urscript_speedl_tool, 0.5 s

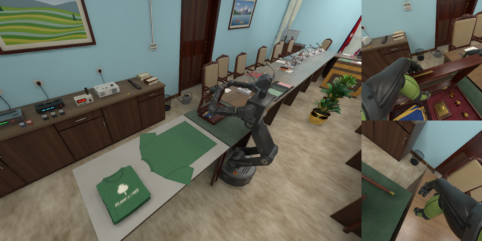R 642 1039 1999, 0 100 -1, -67 0 74, 40, tips 15 20 125, 24 74 126, 7 74 125, -10 40 66, -21 39 60. L 456 871 1676, 32 85 42, 67 12 -73, 58, tips 15 -10 124, 21 -83 125, 4 -84 125, -12 -84 122, -28 -86 109. Base. Camera 1147, 2 62 79, 100 -4 0

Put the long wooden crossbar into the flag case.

speedl(in_tool([0.000, 0.000, 0.000, 0.00, 0.00, 0.00]), a=5) # right
rq_move(149) # right
set_thumb([0.000, 0.000, 0.000]) # right
set_index([0.000, 0.000, 0.000]) # right
set_middle([0.000, 0.000, 0.000]) # right
set_ring([0.000, 0.000, 0.000]) # right
set_little([0.000, 0.000, 0.000]) # right
speedl(in_tool([-0.013, 0.092, 0.018, 0.21, 0.00, 0.13]), a=5) # left
rq_move(101) # left
set_thumb([0.000, 0.000, 0.000]) # left
set_index([0.000, 0.000, 0.000]) # left
set_middle([0.000, 0.000, 0.000]) # left
set_ring([0.000, 0.000, 0.000]) # left
set_little([0.000, 0.000, 0.003]) # left
set_base([0.000, 0.000, 0.000])
